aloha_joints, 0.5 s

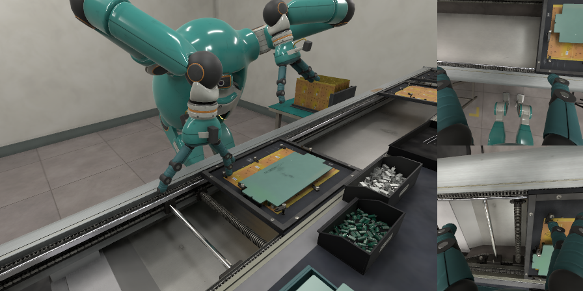R joints -19 136 35 96 -65 66 119, 510 -386 156, 0 -10 -99, 0 99 -10, 126, tips 0 -96 132, 12 104 128, -12 75 146. L joints 136 47 -75 118 -91 98 11, 457 21 264, 37 9 -92, 3 -100 -8, 126, tips 0 75 145, 12 -103 129, -12 -103 129. Torso joints 300. Camera 912 -644 484, -70 54 -46, 63 78 -3
[2.377, 0.821, -1.310, 2.067, -1.592, 1.708, 0.200, 1.00, 0.000, 0.075, 0.145, 0.012, -0.103, 0.129, -0.012, -0.103, 0.129, -0.326, 2.367, 0.614, 1.675, -1.137, 1.154, 2.077, 1.00, 0.000, -0.096, 0.132, 0.012, 0.104, 0.128, -0.012, 0.075, 0.146, 0.300]

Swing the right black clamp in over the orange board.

[2.378, 0.820, -1.310, 2.066, -1.592, 1.708, 0.200, 1.00, 0.000, 0.074, 0.145, 0.012, -0.105, 0.127, -0.012, -0.105, 0.126, -0.326, 2.362, 0.611, 1.673, -1.139, 1.153, 2.072, 1.00, 0.000, -0.096, 0.132, 0.012, 0.104, 0.128, -0.012, 0.074, 0.147, 0.300]
